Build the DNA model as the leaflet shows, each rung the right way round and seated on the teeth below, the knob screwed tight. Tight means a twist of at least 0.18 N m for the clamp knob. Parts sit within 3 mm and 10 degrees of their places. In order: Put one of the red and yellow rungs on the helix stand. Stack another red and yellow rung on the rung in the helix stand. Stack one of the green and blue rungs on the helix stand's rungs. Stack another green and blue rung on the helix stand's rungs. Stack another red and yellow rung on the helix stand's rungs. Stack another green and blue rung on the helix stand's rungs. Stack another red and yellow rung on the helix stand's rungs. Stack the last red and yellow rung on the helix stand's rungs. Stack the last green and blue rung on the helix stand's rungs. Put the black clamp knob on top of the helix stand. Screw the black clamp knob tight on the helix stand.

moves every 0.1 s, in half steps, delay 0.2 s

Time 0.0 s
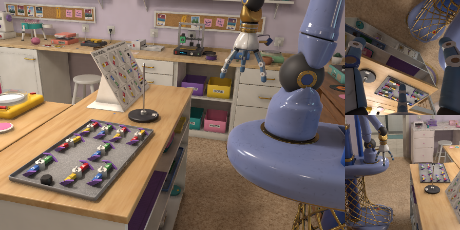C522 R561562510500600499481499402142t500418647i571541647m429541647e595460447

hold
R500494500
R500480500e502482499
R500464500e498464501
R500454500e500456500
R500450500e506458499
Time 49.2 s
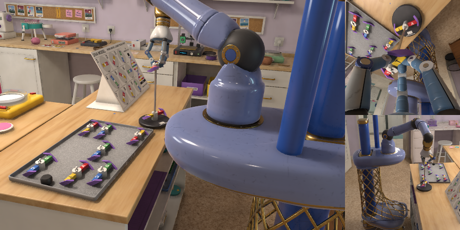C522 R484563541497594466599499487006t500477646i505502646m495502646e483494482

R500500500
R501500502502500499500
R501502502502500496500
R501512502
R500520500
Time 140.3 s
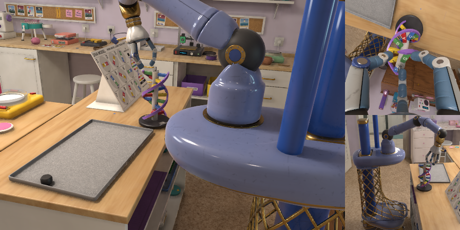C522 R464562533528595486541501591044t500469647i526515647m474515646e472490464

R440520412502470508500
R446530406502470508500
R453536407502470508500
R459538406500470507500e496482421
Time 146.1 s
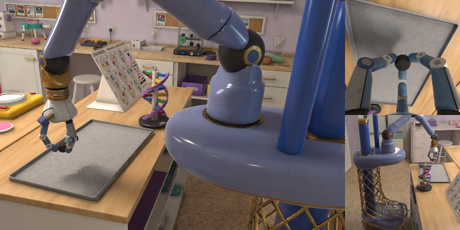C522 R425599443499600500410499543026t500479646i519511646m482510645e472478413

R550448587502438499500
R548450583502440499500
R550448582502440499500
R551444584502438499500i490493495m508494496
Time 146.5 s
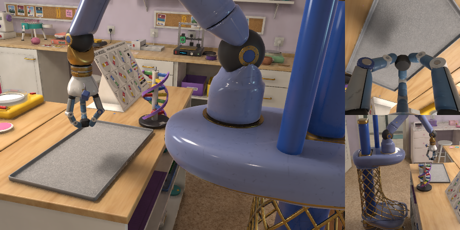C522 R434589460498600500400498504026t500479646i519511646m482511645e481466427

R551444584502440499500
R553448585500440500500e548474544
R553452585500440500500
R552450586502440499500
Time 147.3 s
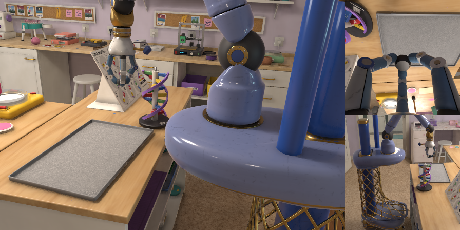C522 R456565497497600498437497422026t500479646i519511645m482510645e502455448

R554460586500438500500
R556468590500440500500
R557478592500446500500
R553490592500458500500
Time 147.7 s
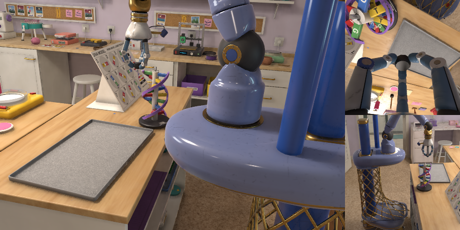C522 R468556516497600496479496402026t500479646i519511645m482510645e508455456

R544500581500472500500
R530508556503486501500
R518518531503496501500
R510526513e489510513
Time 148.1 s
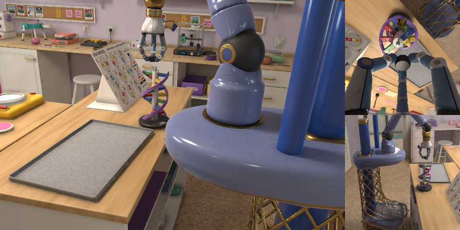C522 R478556533498600495502495400026t500479646i519511645m482510645e509459467

R503526505
hold
R502502499
hold
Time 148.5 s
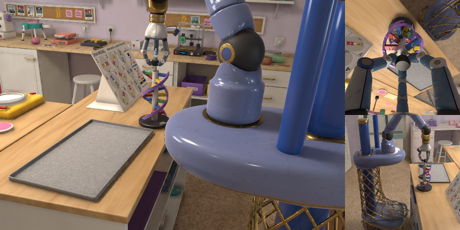C522 R479560535498600496502496400026t500479646i519511645m482510645e508461469

hold
R503502501502504503500
R505506501504506507500
R504510500504504507500
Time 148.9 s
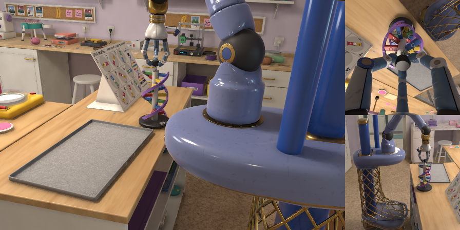C522 R480561535496600497501497400026t500479646i519511645m482510645e508461469

R500514500
hold
hold
hold
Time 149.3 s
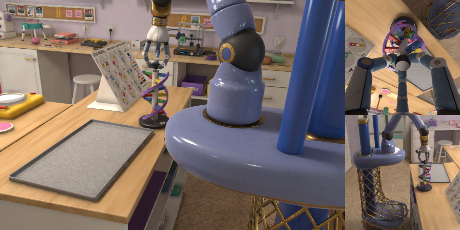C522 R480563535494600498500498400026t500479646i519511645m482510645e509460469

R499504498
R496508498502506499500
R499506498502528499500
R499502498500554500500t500510495
R499504498498580501500
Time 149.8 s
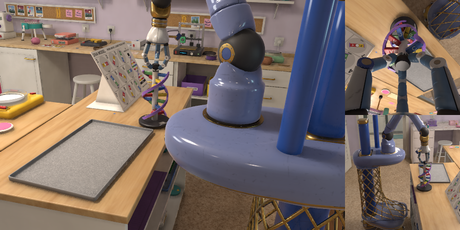C522 R480564535494600500495499400026t500479646i519510645m482510645e508460468

R500504500500596500500t500511495i488494495m509494496
R500502500500604500500t500512495i487493494m510493495
R500502500500604500500t500513494i485492493m512492494e466508481
R500504500500604500500
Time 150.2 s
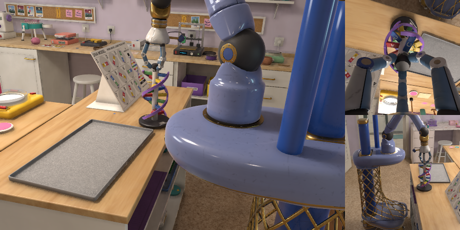C522 R480564535495600504430499429026t500479645i519510645m482510645e504460465

R500504500500604500500
R500502500500608500500
R500502500499606498500
R500504500499604498500e456524488
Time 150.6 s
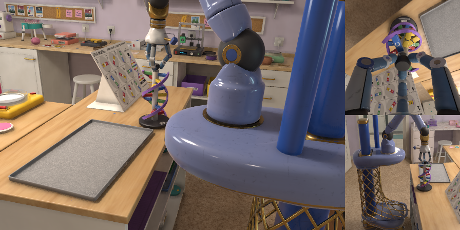C522 R480564535498600506400498491025t500480645i519510645m482510645e497462461

R500502500500604500500
R500502500500606500500
R501504502500606500500
R500502500500606500500e460530495
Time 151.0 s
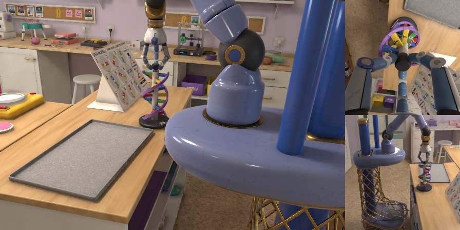C522 R481564535503600505424499565025t500480645i519510645m482510645e489467459

R502502499500606500500
R502504499499606498500
R500504500499604498500
R500504500500606500500e470534501
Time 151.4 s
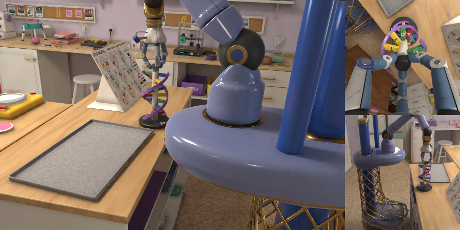C522 R481564535506600501504499600025t500480645i519510645m482511645e481473458

R500502500500606500500
R502502499500606500500
R502502499500606500500
R502502499500606500500e479528503
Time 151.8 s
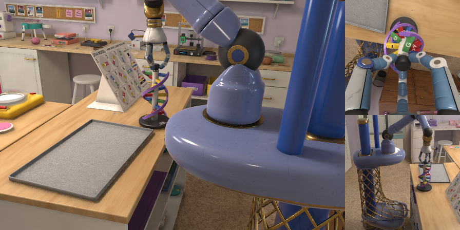C522 R481564534505600497567499574025t500480645i519510645m482511645e476479459

R502504499500604500500
R501504497500604500500
R502502499498604501500t500512495m511491494e484526500
R502502499498588501500
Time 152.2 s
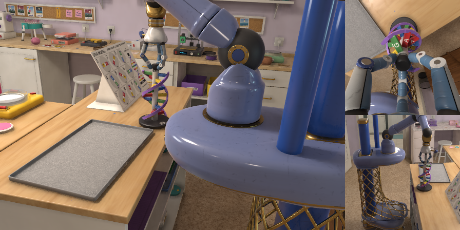C522 R480564534501600495600499503025t500480645i519510645m482511645e473484459

R499502498500568500500
R499502498500538500500
hold
Ri485493494m510491495
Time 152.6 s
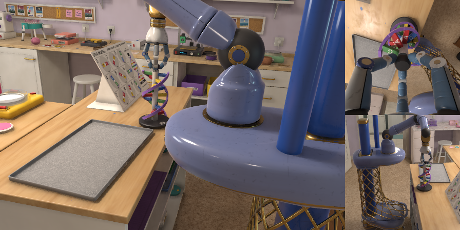C522 R480564534498600495585500447025t500480645i519510645m482510645e470488458

hold
Rt500509496i489495495m508494496
Rt500503499i496498499m503498499
R501504497t500499500i501500500m500501500
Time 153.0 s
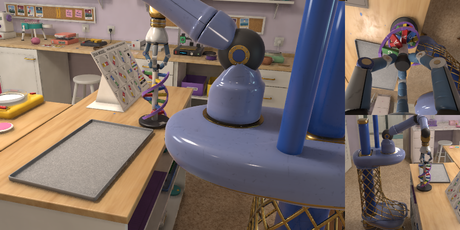C522 R480564535497600495584499445025t500480645i519510646m482510645e470488458

Rt500499500i501500500m499501500
Rt500498500i502501500m498501500
Rt500498500i502501500m498501500
Rt500496500i503502500m497502500
Ri503502500
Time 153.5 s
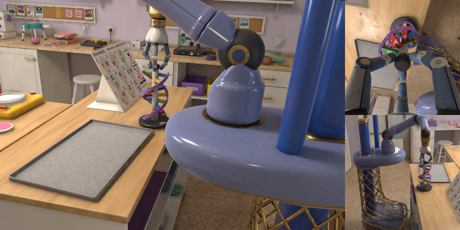C522 R480564534497600495584499445031t500476646i521511646m480511645e470488458

Rt500497500m497502500
Rt500497501i502502501m497502501
R500498500500496500500m497502501
R500498500500476500500
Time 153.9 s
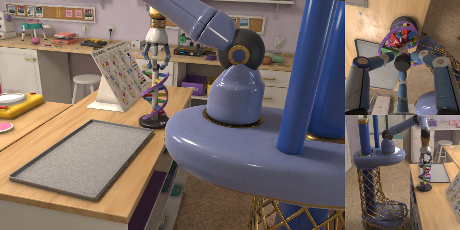C522 R480564534497600495584499446039t500472646i524513646m477514646e470488458

R500500500500448500500t500499500i501501500
R500500500500422500500t500499500e508488502
R500500500502406499500
R498500501502400499500
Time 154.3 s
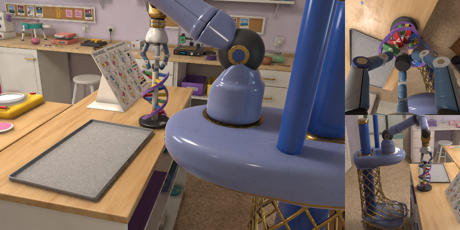C522 R480564534500600494598499480042t500471647i525514647m475515646e472486459

R500498500500398500500
R500498500500398500500e517478497
R500500500503398501500
R499500498501398502500
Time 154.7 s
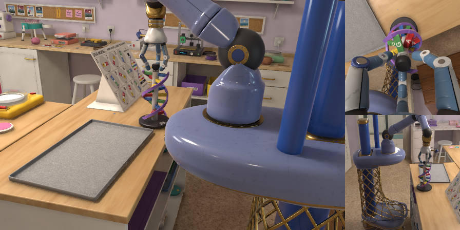C522 R481564534503600496584499554042t500471647i525515646m475515646e475481459

R499498498500400500500e520474498
R500498500500398500500
R500500500501398502500
R502500499501398502500e527474503
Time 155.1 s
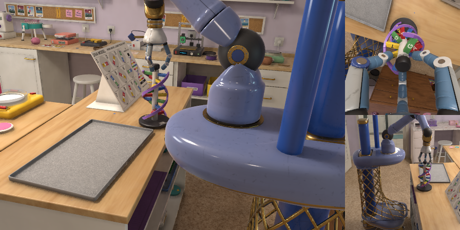C522 R481564535504600501511499599042t500471647i525515646m475515646e480474458

R500500500498398501500
R500500500498398501500
R501498502500398500500
R502498499500398500500e530480508
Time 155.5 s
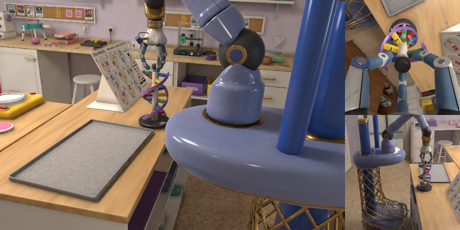C522 R481565535502600502446499584042t500471647i525515646m475515646e487469460

R499498498498396501500
R500500500498398501500
R502500499498398501500
R502498499498400501500e525490511
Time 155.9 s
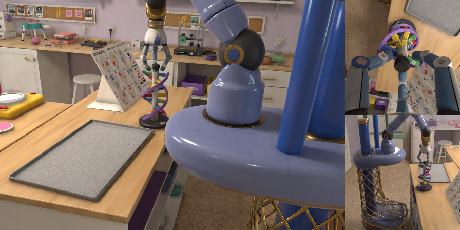C522 R480564535500600502402499520042t500471647i525515646m475515646e495464462

R500498500500398500500
R500500500500398500500
R500500500499398498500
R501500502499398498500
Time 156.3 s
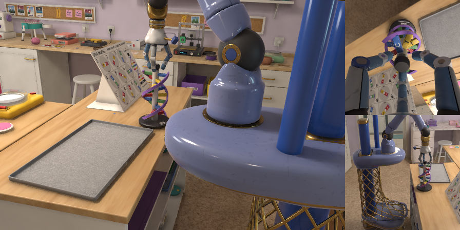C522 R480564535498600501416499445042t500471647i525515646m475515646e500462465

R501498502500402500500
R500498500500414500500
R500500500500434500500e507500505
R500500500500464500500
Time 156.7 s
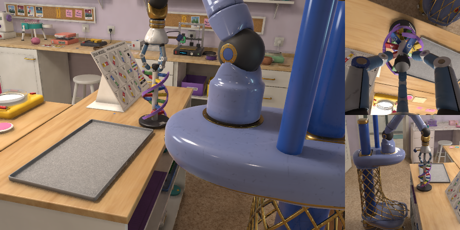C522 R480564535499600499475499403042t500471647i525515646m475515646e505461468

hold
hold
hold
Rt500503500i498499500m501499500
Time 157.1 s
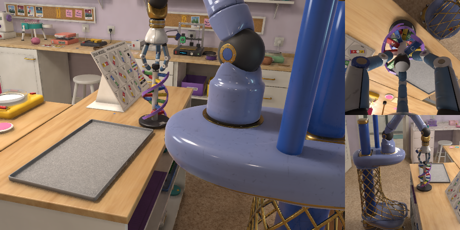C522 R480564535499600499490499400042t500471647i525515646m475515646e506462468

Rt500505500i496498500m503498500
hold
Rt500505500i496498500m503498500
Rt500505500i496497500m503498500
Rt500505500i496497500m503498500
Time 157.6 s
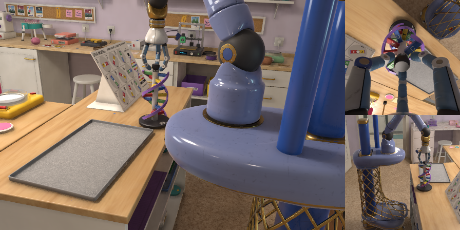C522 R480564535499600499490499400034t500476647i522513646m478513646e506462468

Rt500499500i496497500m503498501
Rt500499500i496498500m503498501
R500500500500504500500t500502499i499500500m500501500
R500500500500526500500t500512496i489494495m510494495
